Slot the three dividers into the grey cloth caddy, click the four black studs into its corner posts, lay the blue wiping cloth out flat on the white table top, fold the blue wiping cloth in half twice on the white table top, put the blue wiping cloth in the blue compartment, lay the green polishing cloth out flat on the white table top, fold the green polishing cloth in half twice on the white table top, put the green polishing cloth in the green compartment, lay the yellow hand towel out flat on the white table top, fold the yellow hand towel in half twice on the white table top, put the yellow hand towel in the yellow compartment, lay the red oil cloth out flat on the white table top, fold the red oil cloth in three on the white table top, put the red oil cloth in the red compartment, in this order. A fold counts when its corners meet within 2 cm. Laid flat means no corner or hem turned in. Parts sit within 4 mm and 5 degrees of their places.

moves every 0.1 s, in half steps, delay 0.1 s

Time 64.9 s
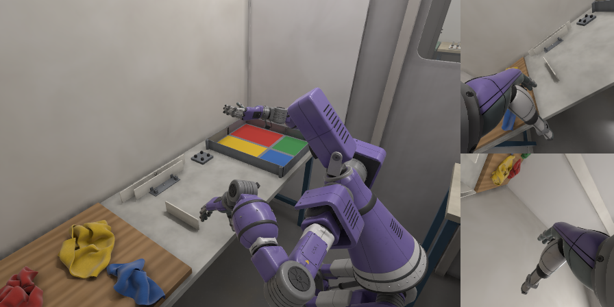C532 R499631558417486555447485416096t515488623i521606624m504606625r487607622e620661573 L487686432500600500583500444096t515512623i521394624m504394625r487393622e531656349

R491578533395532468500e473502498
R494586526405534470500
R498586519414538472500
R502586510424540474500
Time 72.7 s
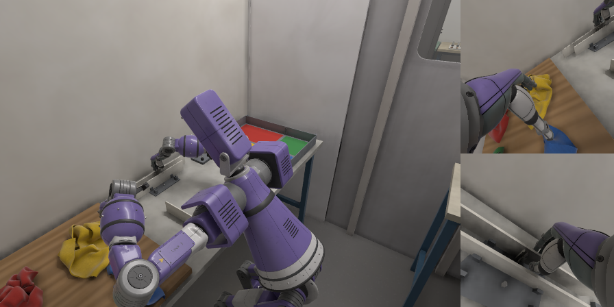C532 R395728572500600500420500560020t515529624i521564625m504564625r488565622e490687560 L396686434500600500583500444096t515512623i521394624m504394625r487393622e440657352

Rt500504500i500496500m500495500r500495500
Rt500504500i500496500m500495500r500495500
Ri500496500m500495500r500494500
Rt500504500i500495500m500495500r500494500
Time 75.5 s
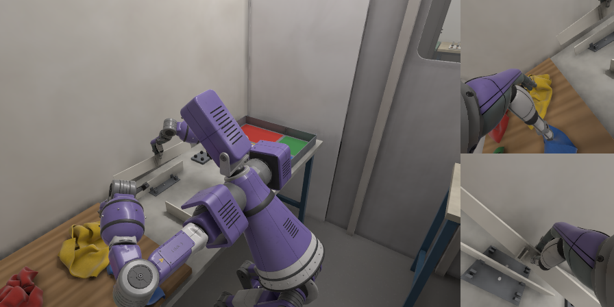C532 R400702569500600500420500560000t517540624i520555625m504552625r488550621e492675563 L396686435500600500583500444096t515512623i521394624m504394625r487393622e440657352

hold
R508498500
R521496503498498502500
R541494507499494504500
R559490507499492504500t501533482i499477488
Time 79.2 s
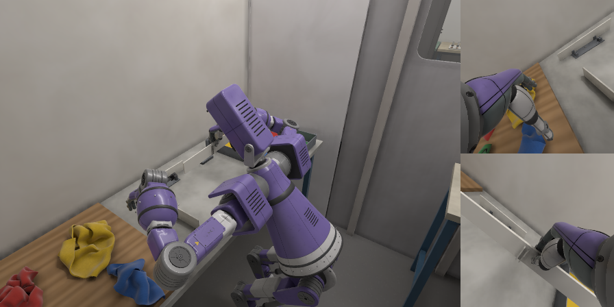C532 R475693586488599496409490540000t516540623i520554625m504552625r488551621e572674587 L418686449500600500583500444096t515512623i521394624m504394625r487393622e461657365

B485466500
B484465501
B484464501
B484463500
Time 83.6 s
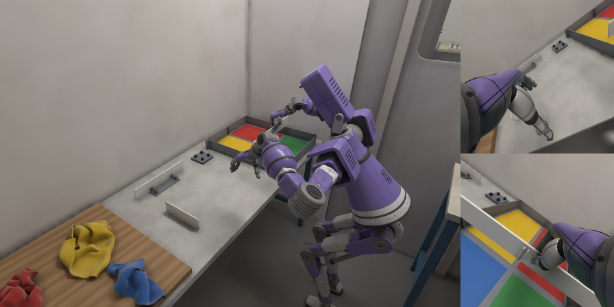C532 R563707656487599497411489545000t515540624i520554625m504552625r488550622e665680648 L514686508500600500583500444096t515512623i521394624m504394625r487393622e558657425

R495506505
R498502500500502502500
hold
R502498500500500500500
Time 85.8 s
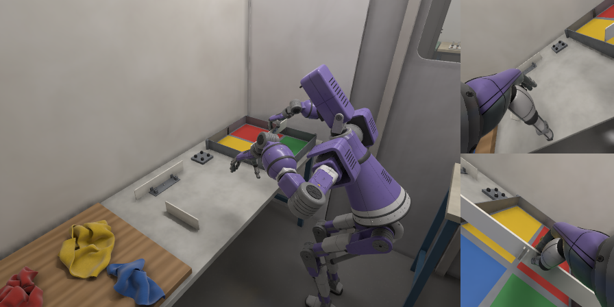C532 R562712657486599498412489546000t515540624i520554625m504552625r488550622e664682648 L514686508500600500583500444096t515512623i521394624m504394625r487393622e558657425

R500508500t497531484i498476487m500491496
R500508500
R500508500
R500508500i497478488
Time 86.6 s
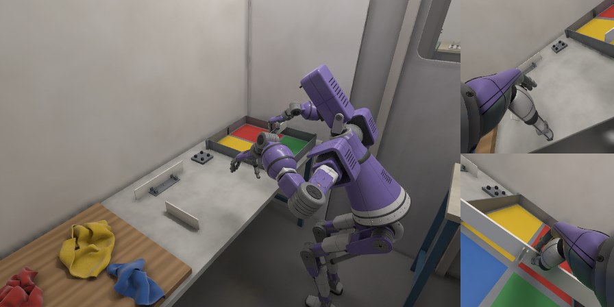C532 R561716657486599498412489546000t515539624i522554625m503552625r488550622e664683648 L514686508500600500583500444096t515512623i521394624m504394625r487393622e558657425

R500508500
R500506502
hold
R502502502
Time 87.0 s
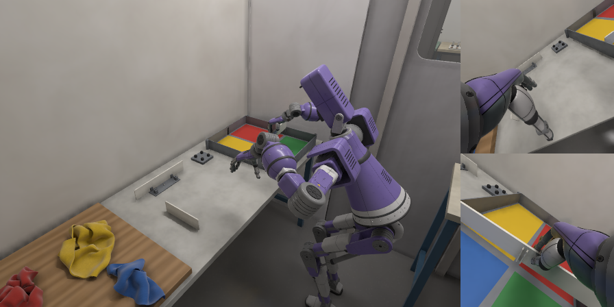C532 R561717657487599498412489546000t515539624i522554625m503552625r488550622e664684647 L514686508500600500583500444096t515512623i521394624m504394625r487393622e558657425

hold
hold
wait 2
R502502502498500502500
hold
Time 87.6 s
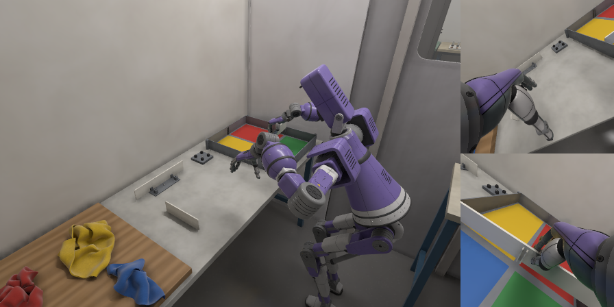C532 R561718656486599498412489546000t515539624i522554625m503552625r488550622e664684647 L514686508500600500583500444096t515512623i521394624m504394625r487393622e558657425

R502502502496500501500
R502502502
R504502501
R504502501498500502500
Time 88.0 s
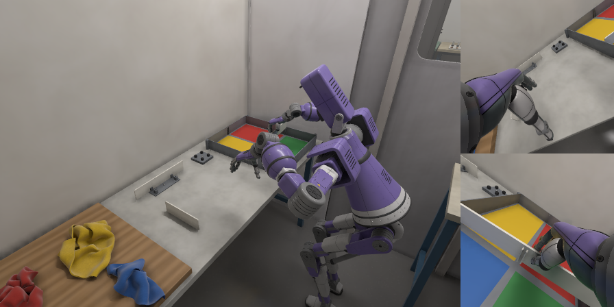C532 R561718656485599497412489547000t515539624i522554625m503552625r488550622e665684647 L514686508500600500583500444096t515512623i521394624m504394625r487393622e558657425

hold
hold
R504504501498500500500
R504504501496500501500
Ri497477487m502491495
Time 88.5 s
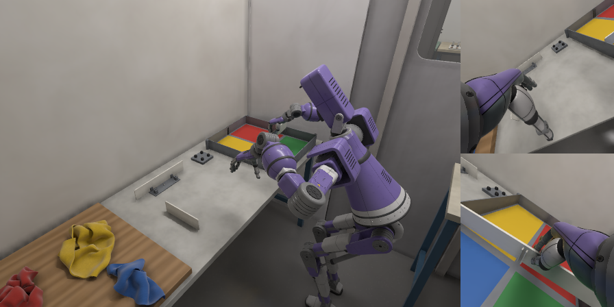C532 R562718656484599496412488547000t515539624i522554625m503552625r488550622e666683647 L514686508500600500583500444096t515512623i521394624m504394625r487393622e558657425

R504506501
R504506501498500500500
R504504501i498476487r500497499
hold
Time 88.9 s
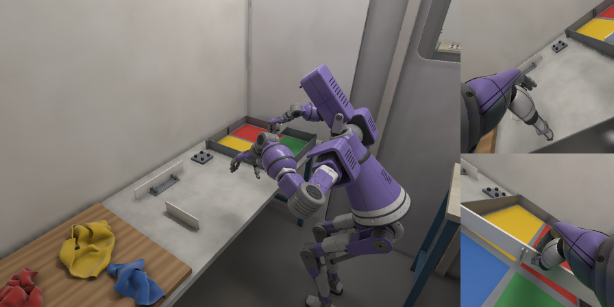C532 R562718656483598495413488547000t515540624i521554625m504552625r488551622e666683647 L514686508500600500583500444096t515512623i521394624m504394625r487393622e558657425

hold
R504502501
R504500501
R504496501
R504494501498500500500
R504492501
R504492501496500501500
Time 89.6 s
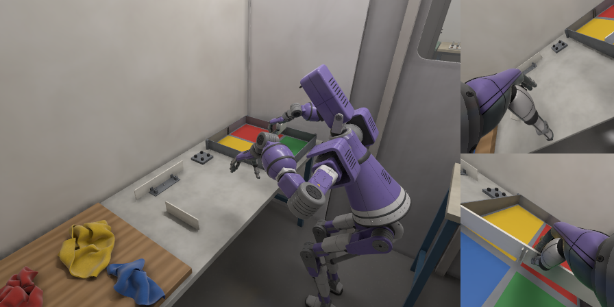C532 R562718656484598494413488547000t515540624i521554625m504552625r487550622e666683647 L513686508500600500583500444096t515512623i521394624m504394625r487393622e558657425

R502496502
R500496502496500499500
hold
R500496500496500501500
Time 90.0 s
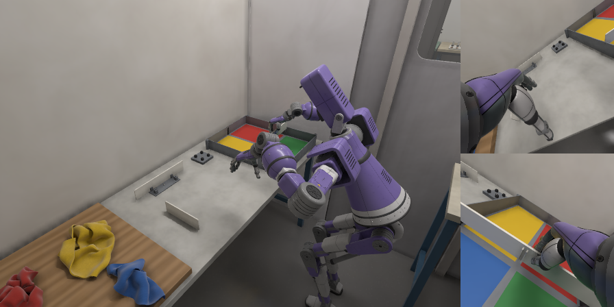C532 R562717656484598492413489548000t515540624i521554625m504552625r487550622e666683647 L514686508500600500583500444096t515512623i521394624m504394625r487393622e558657425

R500496500496500501500
R502494502t498531484m500491496r501496498
R500494502498500500500
R500496502496500499500
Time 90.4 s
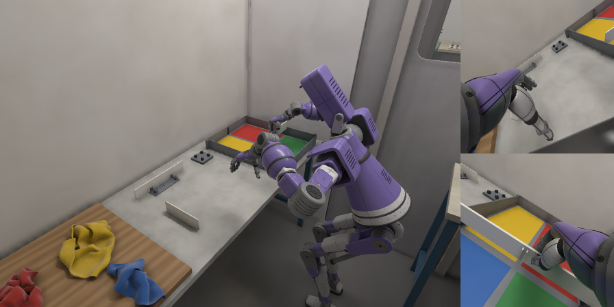C532 R562716657484598490413490548000t515539624i521554625m504552625r487550622e666683647 L514686508500600500583500444096t515512623i521394624m504394625r487393622e558657425

hold
R502498500498500500500
hold
hold
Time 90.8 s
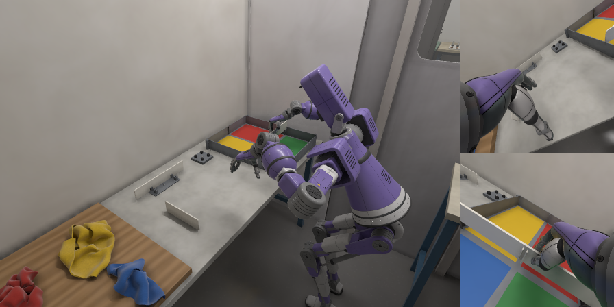C532 R562715657484598488413492548000t515539624i521554625m503552625r487550622e666683647 L514686508500600500583500444096t515512623i521394624m504394625r487393622e558657425

hold
R500502500
R500504500
R498508500
R498512498498500498500
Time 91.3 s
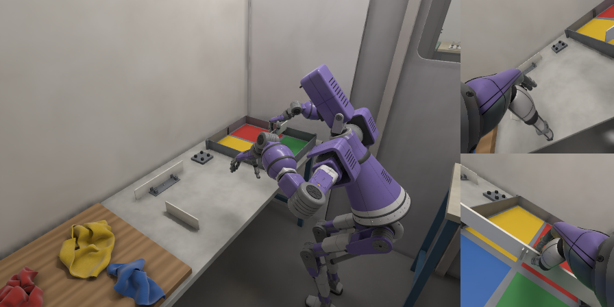C532 R562716657484598488413491548000t515539624i521554625m503552625r487550622e666683647 L514686508500600500583500444096t515512623i521394624m504394625r487393622e558657425

R498514498
R498514500
R500510500
R500506500
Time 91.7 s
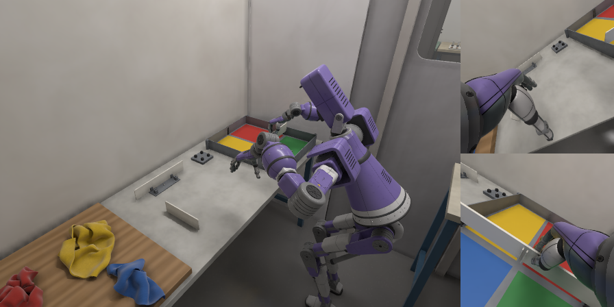C532 R562719657485598487413493548000t515539624i521554625m503552625r487550622e665684647 L514686508500600500583500444096t515512623i521394624m504394625r487393622e558657425

hold
hold
R500500500
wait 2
R500502500
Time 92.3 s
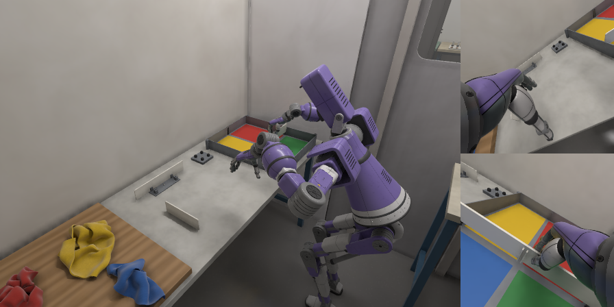C532 R562720657485598487413493548000t515539624i521554625m503552625r487550622e665684647 L514686508500600500583500444096t515512623i521394624m504394625r487393622e558657425

R500508500
R500512500e500496500
R500514500
R500516500m501490495
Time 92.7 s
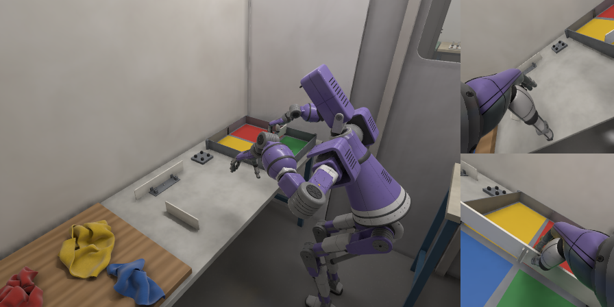C532 R562722657484598487413492548000t515539624i521554625m503552625r487550622e666684647 L514686508500600500583500444096t515512623i521394624m504394625r487393622e558657425

R500520498
R500518498
R500518500
R500518498
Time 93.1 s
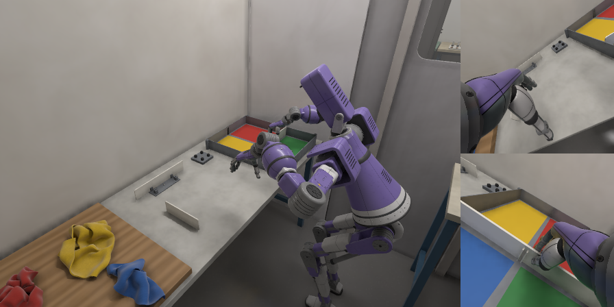C532 R562726657484598487413493548000t515539624i521554625m502552625r487550622e666685647 L514686508500600500583500444096t515512623i521394624m504394625r487393622e559656425

R500516498
R500510500
R500512500
hold
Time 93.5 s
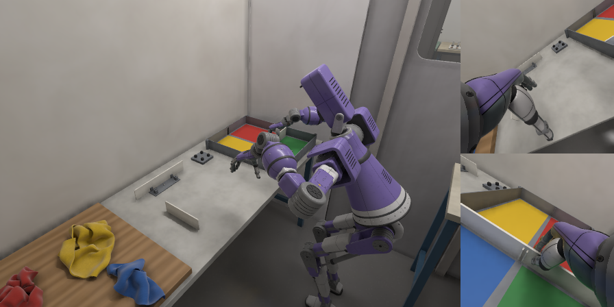C532 R562728656484598488413492548000t515539624i521554625m502552625r488550622e666686647 L514686508500600500583500444096t515512623i521394624m504394625r487393622e559656425

hold
R502510502
R502508502
R500506500
R500502500
R500498502
R500496502i498476487m503490494
R500494502
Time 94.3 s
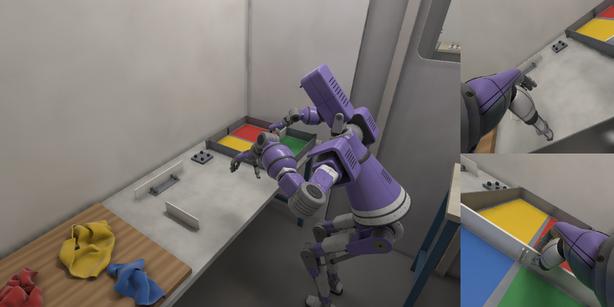C532 R562728656485598487413493548000t515539624i521554625m502552625r488550622e666686647 L514686508500600500583500444096t515512623i521394624m504394625r487393622e559656425

hold
R500496500m499492496
hold
hold
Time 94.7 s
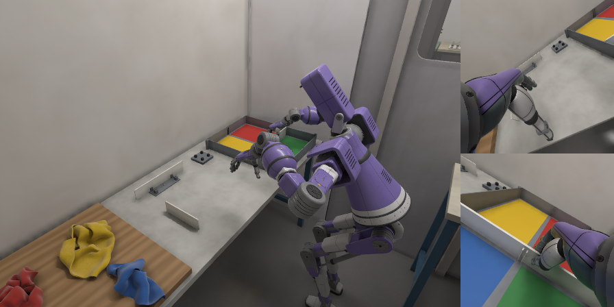C532 R562727657485598487413493548000t515539624i521553625m506552625r488550622e666686647 L514686508500600500583500444096t515512623i521394624m504394625r487393622e559656425

hold
R500500500t500531484m501491495
R500502500
R502506500
R502510498
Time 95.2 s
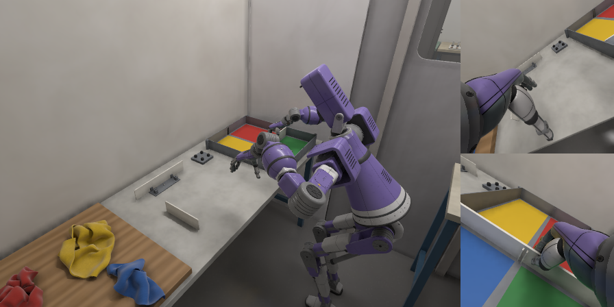C532 R562727657484598487413492548000t515539624i521553625m505552625r488550622e666686647 L514686508500600500583500444096t515512623i521394624m504394625r487393622e558656425

R500510500
R500512500
R502514500
R502516498
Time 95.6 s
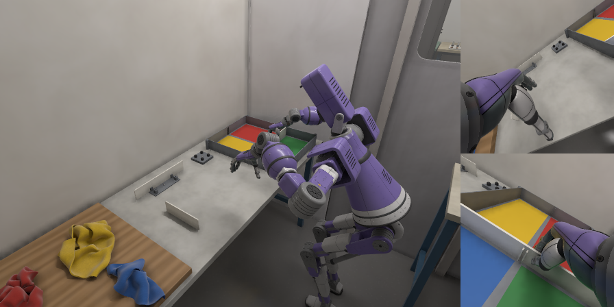C532 R562728657484598488413492548000t515539624i521553625m506552625r488550622e666686647 L514686508500600500583500444096t515512623i521394624m504394625r487393622e558656425

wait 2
Rt499517493i499487494m499496498r500498499
Rt500499500i500499500m500499500r500499500
R500512498i500501500m500501500r500501500
R502510498
R502504498500500498500t500501500i500501500m500501500r500502500
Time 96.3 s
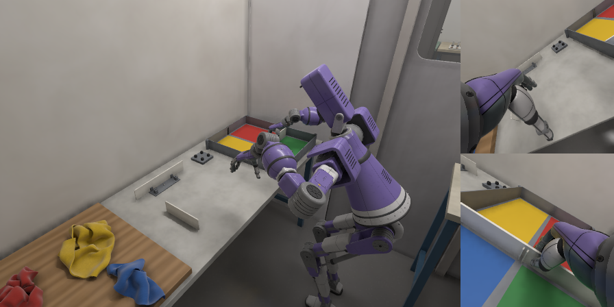C532 R562729657484598487413492548002t515537624i521555625m506553625r487551622e666686647 L514686508500600500583500444096t515512623i521394624m504394625r487393622e559656425

Rt500499500i500501500m500502500r500502500
R500500500t500493500i500507500m501509500r500510500
Rt500487500i500514500m500512500r500514500
Rt500491500m499512500
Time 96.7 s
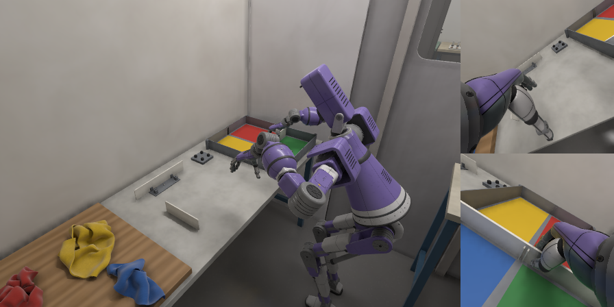C532 R562729656485598487413493548011t515533624i521559625m506559625r487557622e666686647 L514686508500600500583500444096t515512623i521394624m504394625r487393622e558656425

Ri500506500m498506500r500508500
R500498500i500499500
R500488500i500498500
R500476500
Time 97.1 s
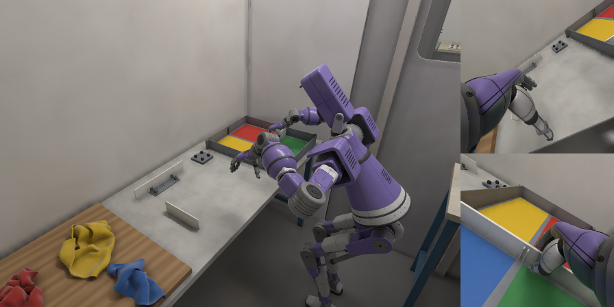C532 R562729656485598487413493548026t515526624i521568625m504567625r487567622e666686647 L514686508500600500583500444096t515512623i521394624m504394625r487393622e558656425

R500464498
R499452494
R490446484502502498500
R481442471503504495500
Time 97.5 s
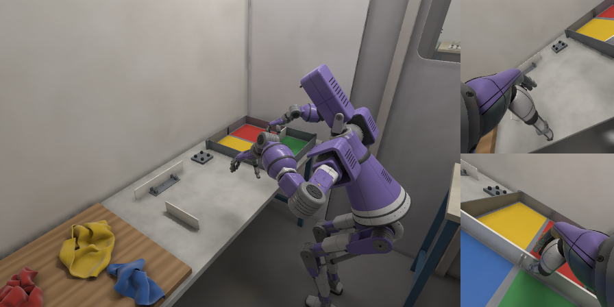C532 R562720656485598488413493549026t515526624i521567625m504567625r487568622e665684647 L514686508500600500583500444096t515512623i521394624m504394625r487393622e558656425

R472442459507506492500e451488509
R467444452508508490500
R464446447508510488500t500505499i500497499m500499499
R464448447508510488500t501500500i500499500m500501500
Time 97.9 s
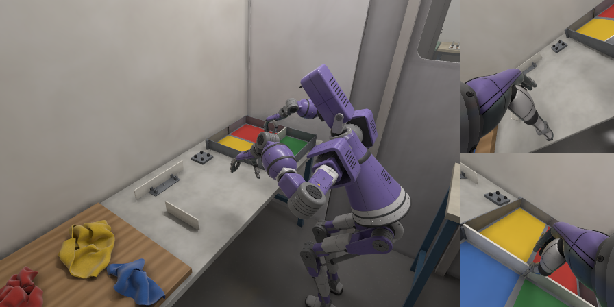C532 R556708647491599493415496553026t515526624i521567625m504567625r487568622e655682649 L514686508500600500583500444096t515512623i521394624m504394625r487393622e558657425

R464444447508508490500t500504500i500498500m500499500
R466446450508508490500t500499501i500501501r500499500
R472456459506508490500t500503500i500499500m500499500
R477468470505506493500t500498500i500501500
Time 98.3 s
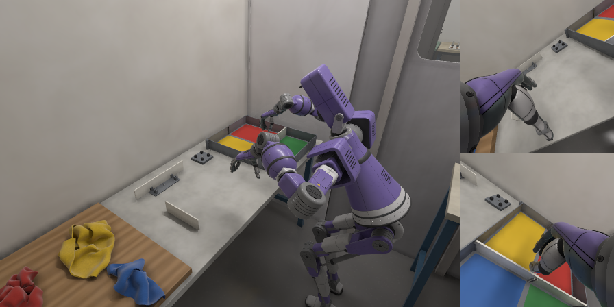C532 R548696636498600499419499558023t515529624i521566626m504566625r487567622e636679648 L514686508500600500583500444096t515512623i521394624m504394625r487393622e558657425

R488484484
hold
hold
hold
hold
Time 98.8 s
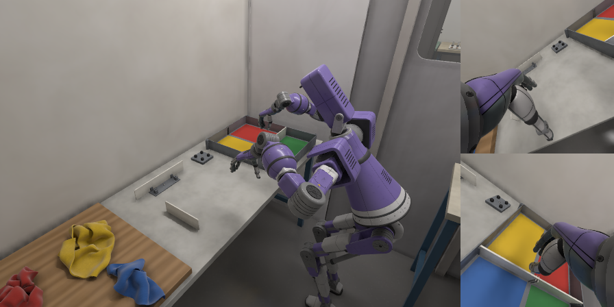C532 R546693633500600500420500560024t515527624i521566625m504566625r487567622e629676646 L514686508500600500583500444096t515512623i521394624m504394625r487393622e558657425

B501501500
B502504500
B503507500
B505510500
B506513500
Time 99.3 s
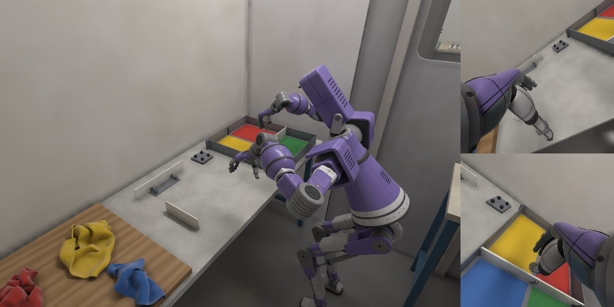C532 R544693632500600500420500560024t515527624i521566625m504566625r487567622e628676645 L512686507500600500583500444096t515512623i521394624m504394625r487393622e557657424

B508517499
B509519499
B510522499
R498500500 B511524500
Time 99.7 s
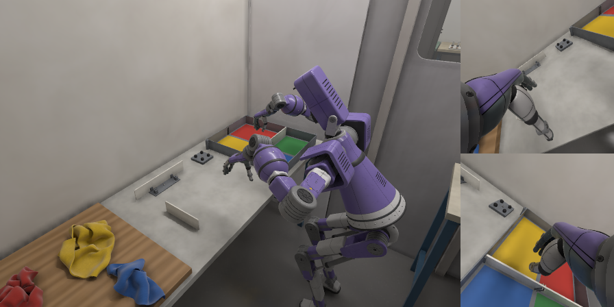C532 R537693628500600500420500560024t515527624i521566625m504566625r487567622e621676641 L504686503500600500583500444096t515512623i521394624m504394625r487393622e550657421

B512526500
B513528499
B514531499
B515533499
